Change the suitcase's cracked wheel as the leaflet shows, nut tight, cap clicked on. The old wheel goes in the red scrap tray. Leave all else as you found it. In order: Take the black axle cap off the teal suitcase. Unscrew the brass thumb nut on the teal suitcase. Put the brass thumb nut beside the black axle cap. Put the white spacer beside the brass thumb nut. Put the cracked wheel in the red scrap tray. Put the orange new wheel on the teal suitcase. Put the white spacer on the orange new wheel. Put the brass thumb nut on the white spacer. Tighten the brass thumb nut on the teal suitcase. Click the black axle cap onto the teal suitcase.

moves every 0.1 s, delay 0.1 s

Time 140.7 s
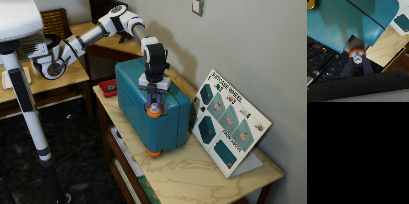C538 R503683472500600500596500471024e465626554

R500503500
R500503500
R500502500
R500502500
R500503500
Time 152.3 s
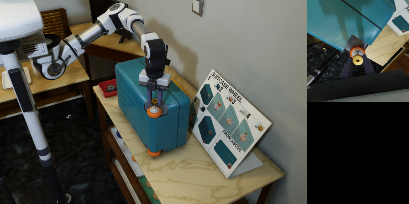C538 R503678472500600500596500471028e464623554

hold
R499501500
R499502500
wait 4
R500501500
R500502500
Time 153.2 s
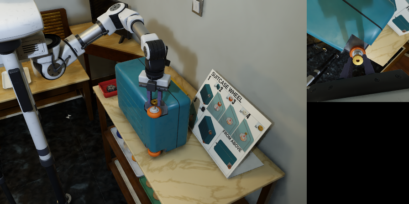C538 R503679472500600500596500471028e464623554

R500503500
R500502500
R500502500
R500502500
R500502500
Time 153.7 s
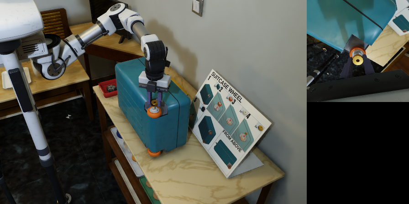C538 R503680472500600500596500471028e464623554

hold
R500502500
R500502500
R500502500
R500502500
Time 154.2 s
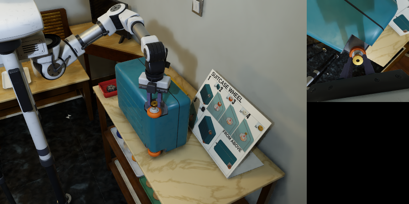C538 R503681472500600500596500471028e464624554

R500502500
R500502500
R500502500
R500502500
R500502500
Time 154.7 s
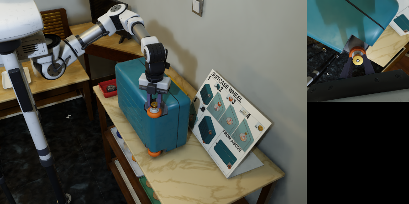C538 R503682472500600500596500471028e464624554

R500502500
R500502500
R500502500
R500502500
R500502501
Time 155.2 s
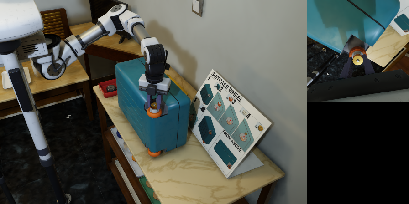C538 R503683472500600500596500470028e465625554

R500502501
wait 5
R500502500
hold
R499502502
hold
R500502502
R501502501
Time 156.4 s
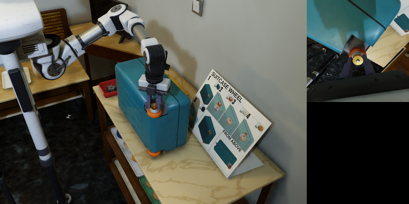C538 R503683472500600500596500470028e465625554

R501502502
hold
R502502501
R502502500
R501502500
hold
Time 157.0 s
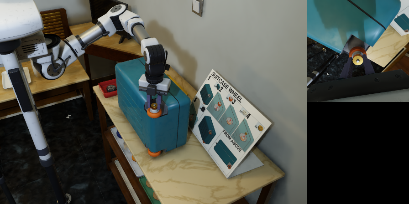C538 R503683472500600500596500471028e465625554

R501502499
R500502499
hold
R499502499
R498502500
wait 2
R498502501
R497502501
R498502502
hold
R499502502
R500502502
R501502501
R502502500
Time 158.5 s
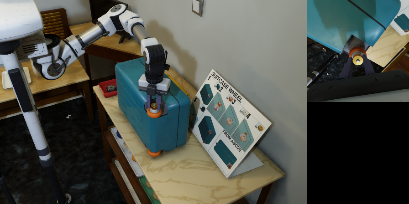C538 R503683472500600500596500471028e464625554

hold
R502502499
hold
R501502499
R501500500
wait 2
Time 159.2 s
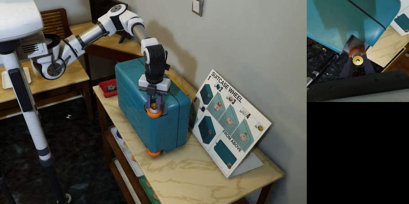C538 R503683472500600500596500471028e465625554

hold
hold
R501500499500500500505
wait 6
R501500499500502500500
R501500499500508500500
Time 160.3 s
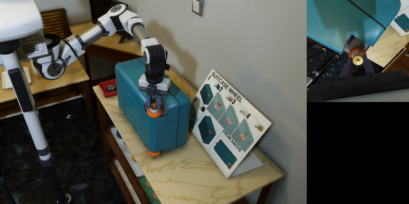C538 R503683472500600500595500470028e465625554

R501500499500514500500
R501500499500516500500
R501500499500517500500
R501500499500517500500
R501500499500517500500
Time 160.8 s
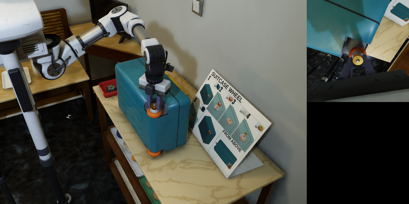C538 R503683472500600500584500446028e465627554

R501500499500517500500
R501500499500517500500
R501500499500517500500
R501500499500517500500
R501500499500518500500
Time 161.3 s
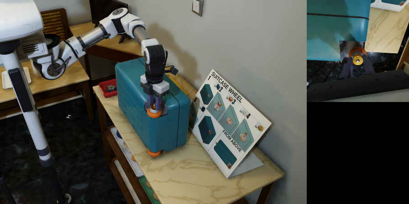C538 R503683472500600500564500423028e466629554

R501500499500518500500
R501500499500517500500
R501500499500517500500
R501500499500517500500
R501500499500517500500
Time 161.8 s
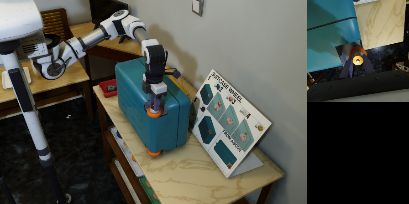C538 R503683472500600500541500409028e467631555

R501500499500517500500
R501500499500515500500
R501500499500510500500
hold
hold
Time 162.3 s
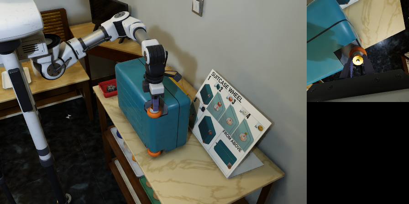C538 R503683472500600500522500402028e467632555

hold
R501500499500512500500
R501500499500527500500
R501500499500539500500
R501500499500543500500
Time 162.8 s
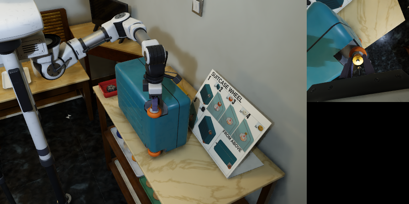C538 R503683472500600500492500400028e468634555

R501500499500543500500
R501500499500543500500
R501500499499543500500
R501500499499543500500
R501500499500543499500
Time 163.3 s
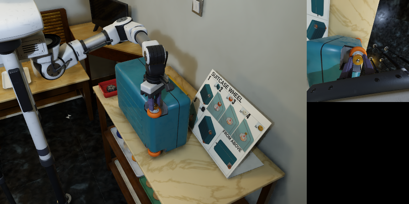C538 R503683472500600500427500431028e469639554

R501500499500544500500
R501500499499544500500
R501500499499543500500
R501500499499543500500
R501500499500543500500
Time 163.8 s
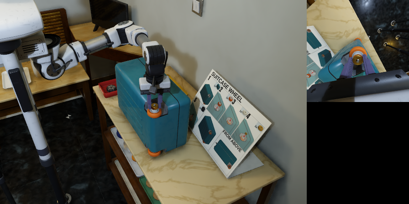C538 R503683472500600500400500498028e470643554

R501500499500543500500
R501500499499543500500
R501500499499543500500
R501500499499543500500
R501500499500543500500
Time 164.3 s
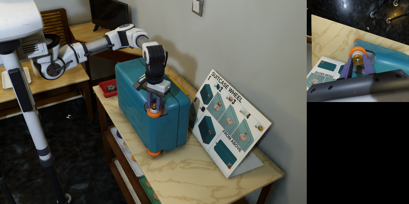C538 R503683472500600500424500565028e471646554

R501500499500544500500
R501500499499544500500
R501500499500543500500
R501500499500543500500
R501500499499543499500
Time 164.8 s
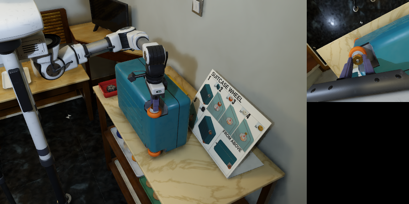C538 R503684472499600500495500600028e472649553

R501500499499543499500
R501500499500543500500
R501500499500543500500
R501500499499543500500
R501500499499539500500
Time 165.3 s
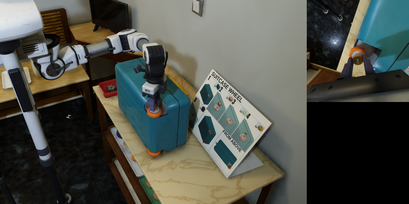C538 R503684472500600500557500582028e472651553

R501500499499524500500
hold
hold
R500500500500500500516
hold
hold
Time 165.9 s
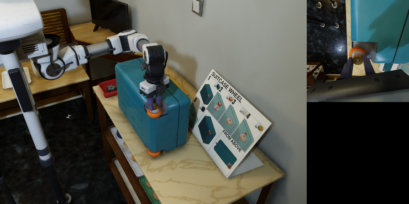C538 R503684472500600501573500568028e472652552

hold
hold
hold
hold
R500500500500493500500
R500500500500470500500
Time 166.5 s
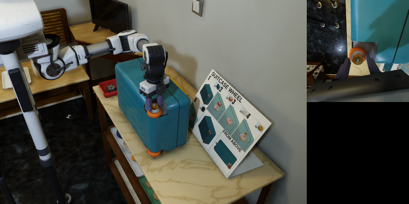C538 R503684472500600500571500570044e472652553

R500500500500448500500
R500500500500437500500
R500500500500435500500
R500500500500435500500
R500500500500435500500
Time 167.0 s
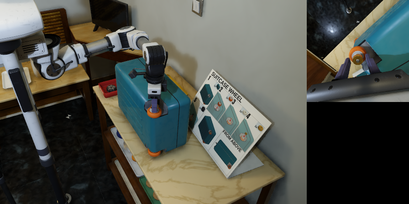C538 R503684472500600500479500598044e471647554

R500500500500435500500
R500500500499435500500
R500500500499435500500
R500500500500435501500
R500499500500435500500
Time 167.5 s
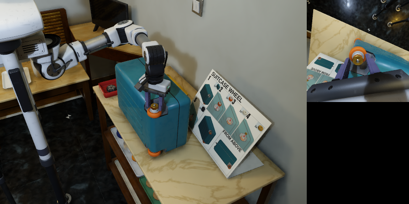C538 R503684472500600499403500524044e469640555

R500500500500435500500
R500500500500435500500
R500500499500442500500
R500500500500464500500
hold
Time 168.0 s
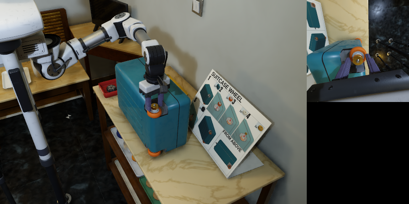C538 R503684472500600500426500433044e467633555

hold
hold
hold
R500500500500500500495
hold
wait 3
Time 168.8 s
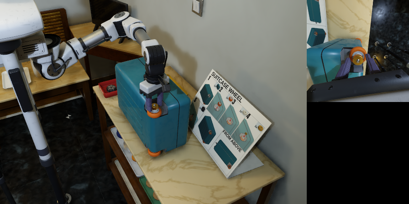C538 R503684472500600500427500432039e467633555

R500500500500500500495
hold
R500500500500500500495
hold
R500500500500500500495
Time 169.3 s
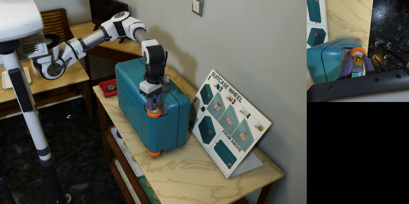C538 R503684472500600500427500432029e467633555

hold
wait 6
R500500500500505500500
R500500500500520500500
R500500500500534500500
R500500500500542500500
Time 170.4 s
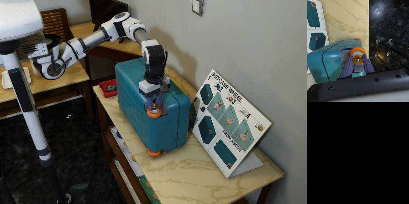C538 R503684472500600500409500457028e468634555

R500500500500543500500
R500500500500543500500
R500500500500543500500
R500500500500544500500
R500500500500544500500
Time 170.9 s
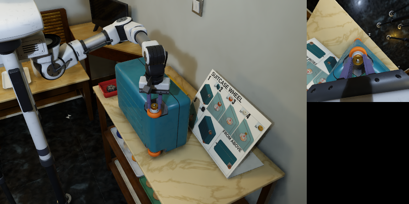C538 R503684472500600500403500523028e469639555

R500500500500543500500
R500500500500543500500
R500500500500543500500
R500500500500543500500
R500500500500543500500
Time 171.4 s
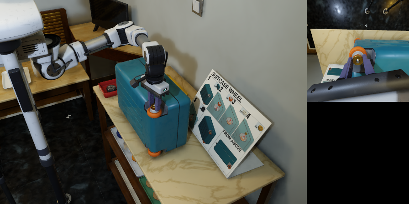C538 R503684472500600500444500583028e470643554

R500500500500544500500
R500500500500544500500
R500500500500543500500
R500500500500543500500
R500500500500543500500
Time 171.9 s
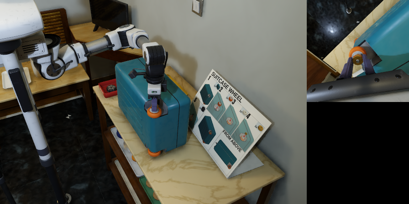C538 R503684472500600500516500599028e471647554

R500500500500544500500
R500500500500544500500
R500500500500539500500
R500500500500523500500
hold
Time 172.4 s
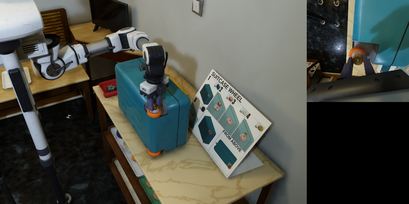C538 R503684472500600500572500569028e472649553

R500500500500501500500
hold
R500500500500500500516
hold
hold
hold
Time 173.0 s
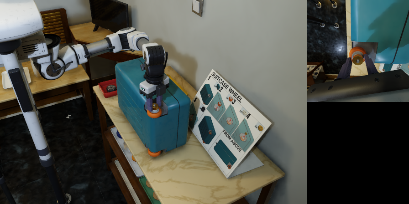C538 R503684472500600500573500568044e472649553

hold
hold
R500500500500493500500
R500500500500470500500
R500500500500448500500
R500500500500437500500
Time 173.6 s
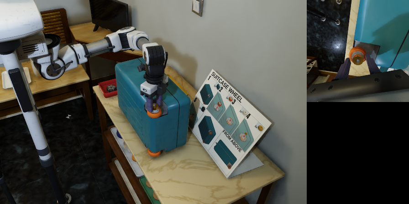C538 R503684472500600500544500590044e471647554

R500500500500435500500
R500500500500435500500
R500500500500435500500
R500500500499435500500
R500500500499435500500
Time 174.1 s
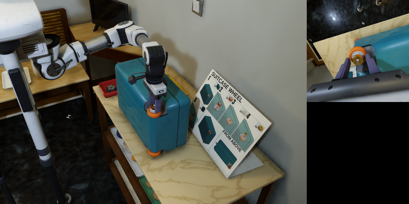C538 R503684472500600500439500579044e470641555

R500500500500435500500
R500500500500435501500
R500499500500434500500
R500499500500434500500
R500500500500435500500
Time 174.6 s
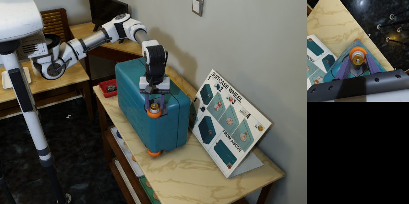C538 R503684472500600500402500478044e467633555

R500500500499443500500
R500500500499465500500
R500500500500486500500
hold
hold
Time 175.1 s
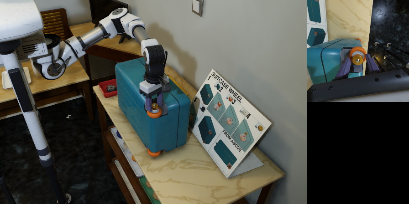C538 R503684472500600499428500431044e466628555

hold
R500500501500501500495
hold
R500500500
hold
R500500500500500500495
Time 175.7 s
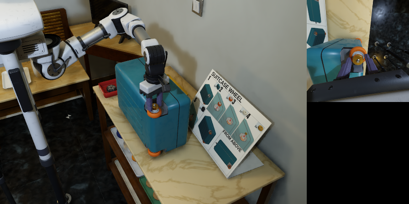C538 R503684472500600499427500432034e466628555

hold
R500500500500500500495
hold
R500500500500500500495
hold
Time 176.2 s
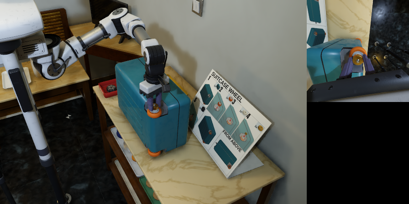C538 R503684472500600499427500432028e466628555

R500500500500500500495
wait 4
R500500500500505500500
R500500500500520500500
R500500500500534500500
R500500500500542500500
R500500500500543500500
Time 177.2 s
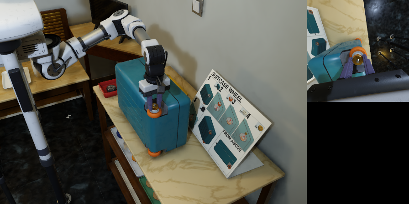C538 R503684472500600499406500465028e467632555

R500500500500543500500
R500500500500543500500
R500500500500543500500
R500500500500543500500
R500500500500544500500
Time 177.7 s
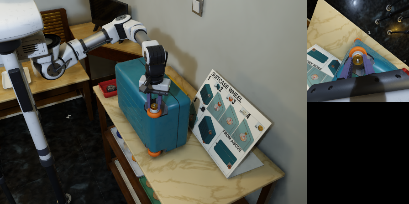C538 R503684472499600500410500544028e468637555

R500500500500544500500
R500500500500543500500
R500500500500543500500
R500500500500543500500
R500500500500544500500
